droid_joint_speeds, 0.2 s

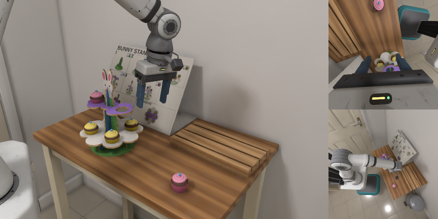R joints -6 20 108 9 58 -100, 518 75 219, -12 11 -99, -97 -20 10, 72. Torso joints 505. Base. Camera 210 -639 553, 40 81 -42, 90 -44 0

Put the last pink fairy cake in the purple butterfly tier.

[0.53, 0.26, -0.05, 0.30, -0.10, -0.74, 0.34, 0.000, 0.000, 0.000, 0.00]
